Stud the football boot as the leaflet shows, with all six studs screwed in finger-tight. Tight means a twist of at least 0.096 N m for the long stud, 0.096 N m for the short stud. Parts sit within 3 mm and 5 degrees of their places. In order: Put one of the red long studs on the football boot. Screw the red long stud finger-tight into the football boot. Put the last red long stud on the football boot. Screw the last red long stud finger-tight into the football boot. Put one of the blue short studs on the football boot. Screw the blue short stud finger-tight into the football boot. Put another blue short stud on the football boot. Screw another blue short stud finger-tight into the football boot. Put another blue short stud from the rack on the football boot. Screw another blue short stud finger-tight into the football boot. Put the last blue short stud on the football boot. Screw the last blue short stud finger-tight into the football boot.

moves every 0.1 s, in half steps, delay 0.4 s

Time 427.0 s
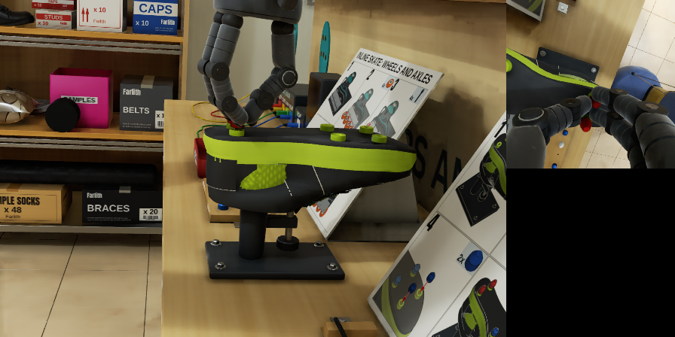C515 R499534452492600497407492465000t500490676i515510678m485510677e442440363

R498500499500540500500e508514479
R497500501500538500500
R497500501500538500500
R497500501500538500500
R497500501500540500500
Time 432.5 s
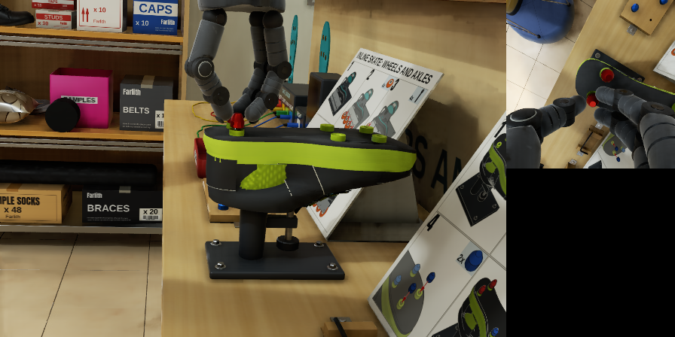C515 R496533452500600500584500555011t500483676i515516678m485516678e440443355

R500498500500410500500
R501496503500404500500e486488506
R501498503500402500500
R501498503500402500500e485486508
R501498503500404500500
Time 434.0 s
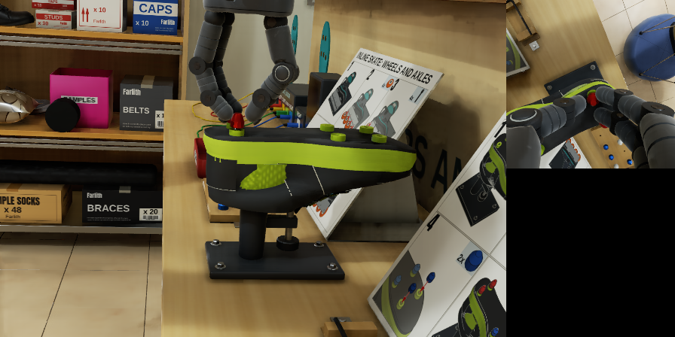C515 R498533452499600500404500527011t500483676i515516678m485516678e430433362

R496496504500398500500e475486514
R494498504500398500500
R495498502500400500500e475484514
R495496502500400500500
R495496502500398500500
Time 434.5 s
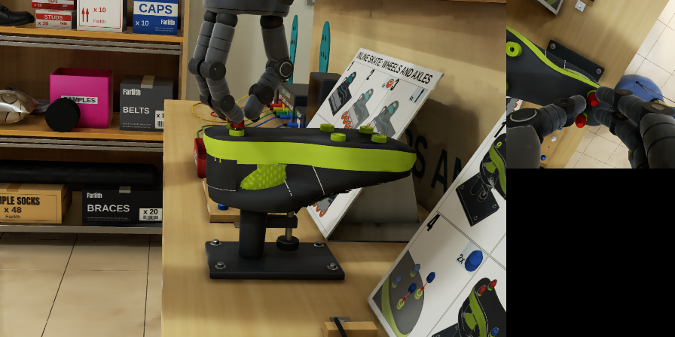C515 R498533453500600500421499439011t500483676i515516678m485516678e424429366

R495498502500398500500e473486513
R496498500502398501500
R496496500500408500500e492498498
R496496500500420500500e522518473
R496500498500438500500e539528461
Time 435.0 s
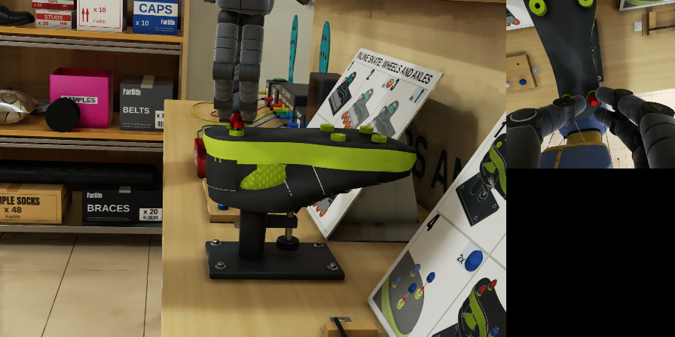C515 R497533453500600499502499400011t500483676i515516678m485516678e417425371

R498504499500454500500e540528464
R497506501500472500500e535522475
R496506504e529518481
R496504504
hold
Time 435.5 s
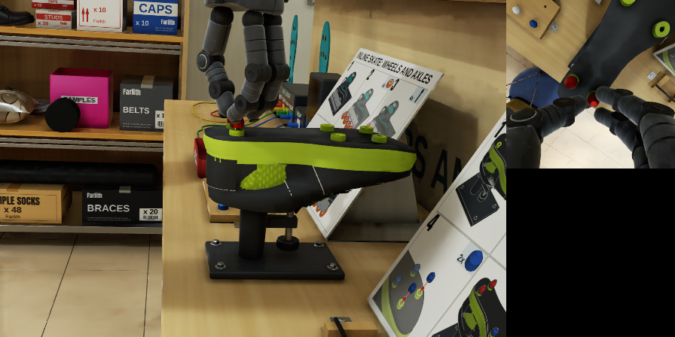C515 R497533453500600500571500430011t500483676i515516678m485516678e418426369

hold
hold
R499498502
Rt500504500i500496500m500496500
hold
Rt500504500i500496500m500496500
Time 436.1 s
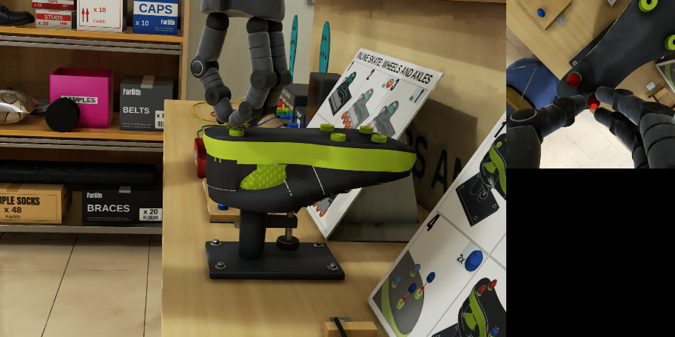C515 R496535453500600500579500439011t500483676i515516678m485516678e423429365

Rt500499500i500495500m500495500
R497498501500502500500t500499500m500495500e510508494
R497498501500514500500i500501500m500494500e526518484
R498500504500528500500t500502499i500499499m500498499e545532473
R498500504500548500500t500506498i500496498m500496497e549536473
R500500504500564500500t500508498i500494498m500494497
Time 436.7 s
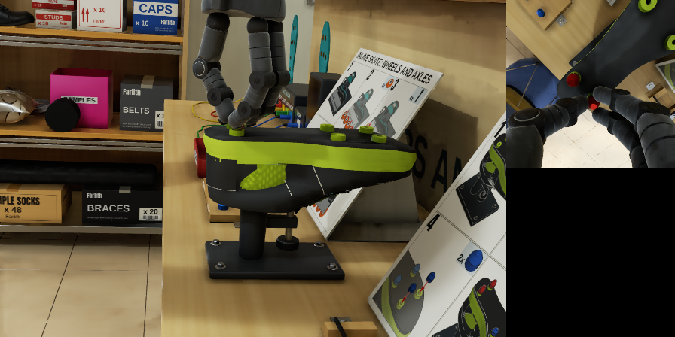C515 R496535453500600500579500439004t500485677i515512678m485513678e423429365

R500498504500582500500t500507498
R500498504500594500500e524514492
R503498504500598500500
R504498502500600500500
R504500502500600500500e520518492
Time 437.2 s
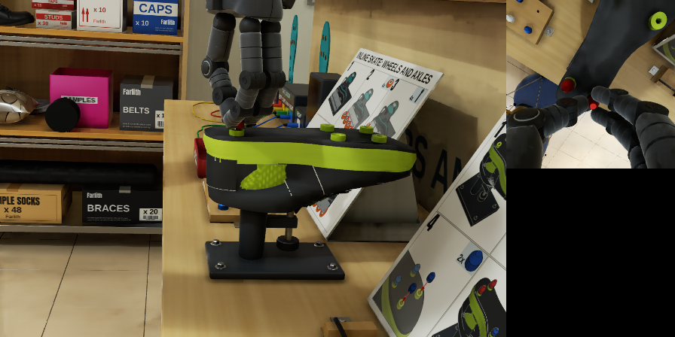C515 R497535453500600500555500417002t500486676i515510677m485511678e432435360

R502500501498600499500
R502498501498600499500
R503500499500598500500e521516490
R501500498500600500500
R501500498500600500500e516516490
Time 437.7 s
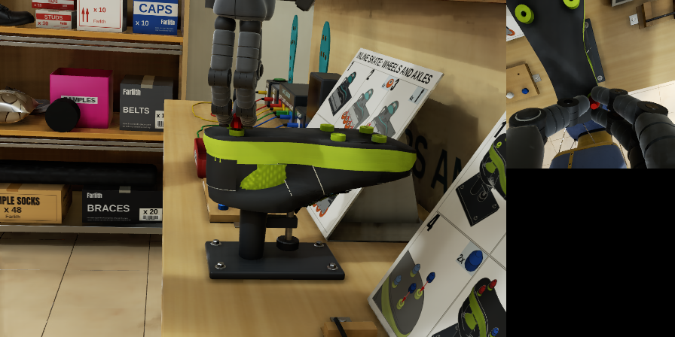C515 R498535453500600500471500404001t500487676i515510678m485511678e437439358

R501500498500600500500
R499498497498600499500
R496500498498598499500e513514491
R496500498498598499500
R496498498500600500500e512514490
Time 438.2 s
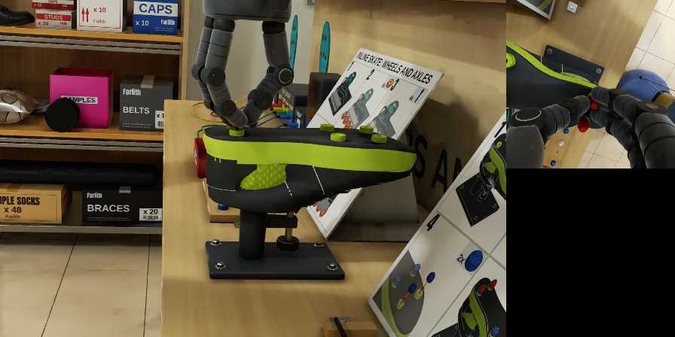C515 R498535452499600500406500465000t500488676i515510678m485511678e442443356

R496498498500600500500
R496498500498598499500e512512490
R496500500498596499500e492494498
R496500500500594500500e482488500
R495498502500596500500
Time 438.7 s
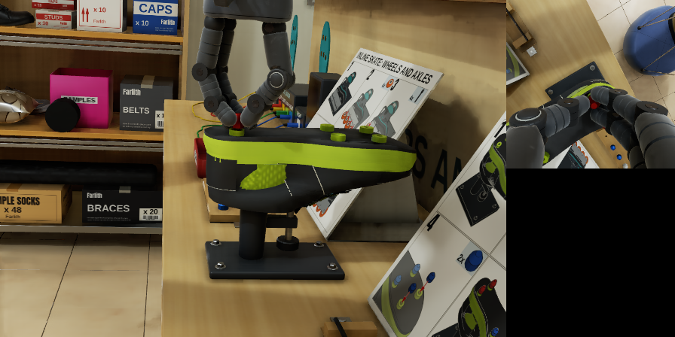C515 R498535451500600500415500553000t500488676i515509677m485511678e445446354

R496498500500598500500e506510492
R495500502500596500500
R494498504499596497500e511512492
R496498504498588499500e490492502
R496498503500576500500e469474509
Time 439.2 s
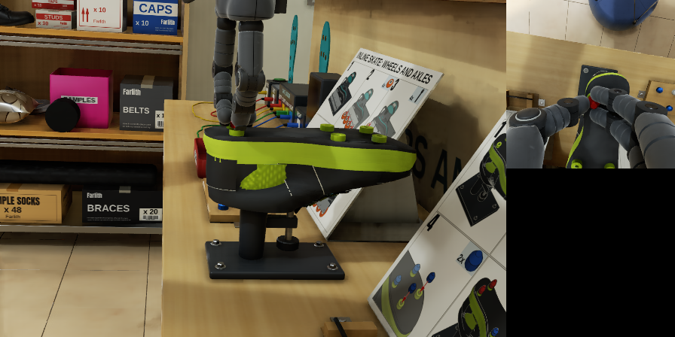C515 R497535451500600500487500599000t500487676i515509677m485510678e444446354

R496498503500560500500
R498498504501542498500e495498497
R499500502500524500500
R499498502500510500500
hold
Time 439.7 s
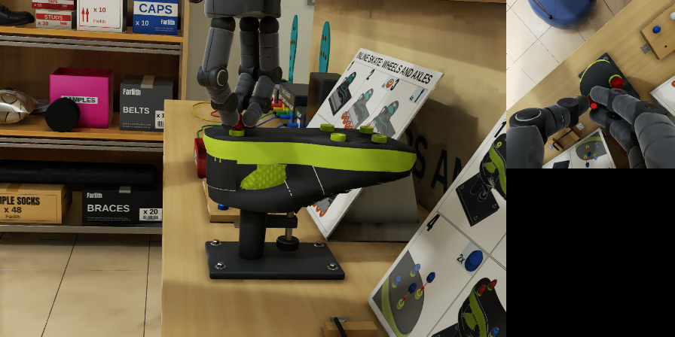C515 R496535451500600500563501578000t500487676i515509677m485509678e442445355

hold
R499496502i500497499
R499492502500496500500t500503498i500500499m500500499
R499490502500486500500t500498500i500505500m500504500
R499488502501472498500t500496501i500507501m500507501
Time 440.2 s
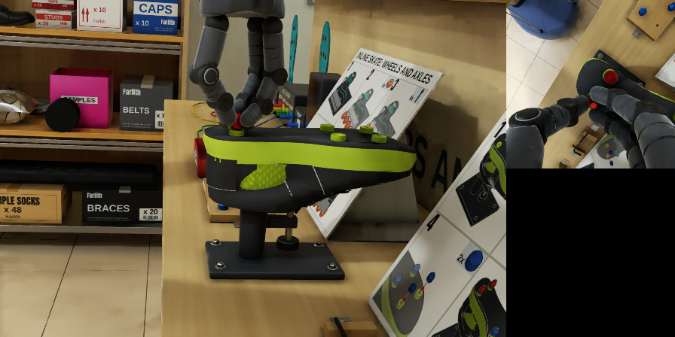C515 R496535452500600500578500562000t500487676i515508677m485509678e442444355

R497490501501454498500t500496501i500507501m500507501e489494499
R498496499500438500500i500504501
R500498500498420499500e488490505
R502498501500406500500
R501496503500400500500e486488506
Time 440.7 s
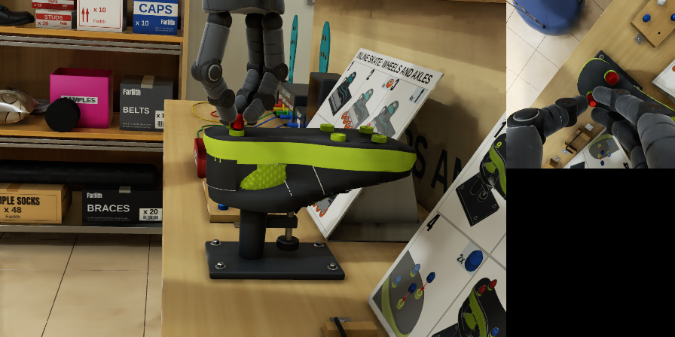C515 R496533452500600500569500573006t500485677i515513678m485513678e441444355

R502496501500400500500
R501496503500402500500e484488510
R501498503500402500500
R500498504500400500500e484486510
R500498504500400500500
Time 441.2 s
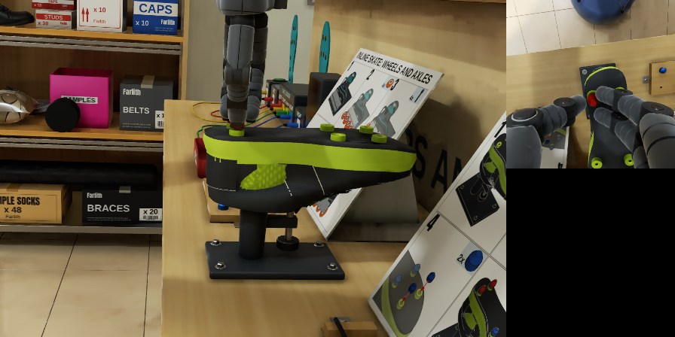C515 R497533451500600500496500600010t500483677i515516678m485516678e438441356

R500498504501400498500e484486510
R500498504501400498500
R498496504500400500500
R498498504500400500500e482486513
R497498505500400500500
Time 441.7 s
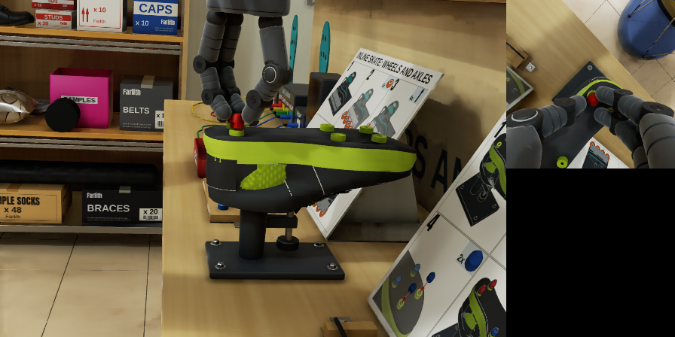C515 R498533451499600500419499558010t500483677i515516678m485516678e434437360

R495496506501402498500
R495496506501400498500e479486510
R496498503500400500500
R496498504500400500500e477484515
R496498504500402500500
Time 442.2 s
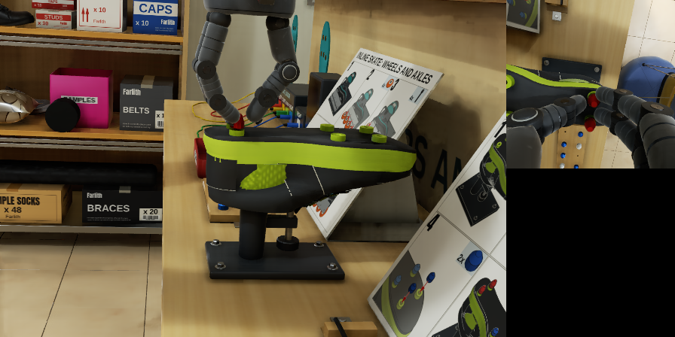C515 R498533452499600500404499471010t500483677i515516678m485516678e429433363

R496496504500400500500
R495496502500398500500e476486513
R495498502501398498500
R493498501500398500500e473484513
R495496502500402500500
